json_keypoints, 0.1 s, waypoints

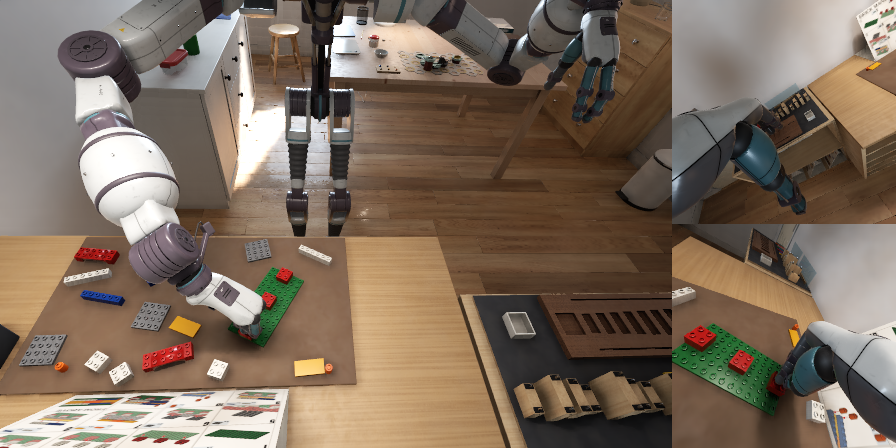R 818 -185 54, 0 0 -100, 45 89 0, 0, tips 13 58 150, 28 55 152, 9 55 85. L 454 544 411, 0 0 -100, -100 0 0, 119, tips 21 13 152, 30 -130 154, 6 -130 154. Base. Camera 1140 -51 748, -66 9 -74, 6 100 6
{"right": {"points": [818.2, -184.5, 173.5, 813.8, -193.4, 53.5, 822.9, -175.6, 53.5], "thumb": [13.0, 58.3, 150.2], "index": [27.8, 54.7, 152.0], "middle": [8.8, 55.3, 84.7]}, "left": {"points": [454.3, 544.3, 531.0, 384.8, 544.2, 411.0, 523.8, 544.1, 411.0], "thumb": [21.4, 13.5, 151.9], "index": [29.9, -129.6, 153.6], "middle": [5.7, -130.1, 154.5]}, "base": [0.0, 0.0, 0.000]}

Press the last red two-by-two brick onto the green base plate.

{"right": {"points": [816.2, -184.8, 182.8, 813.0, -194.3, 62.8, 822.0, -176.4, 62.8], "thumb": [21.2, 52.1, 152.9], "index": [25.0, 64.4, 154.7], "middle": [8.8, 54.2, 91.6]}, "left": {"points": [455.4, 544.2, 531.2, 385.9, 544.3, 411.2, 524.9, 544.3, 411.3]}, "base": [-0.5, -0.6, 0.000]}
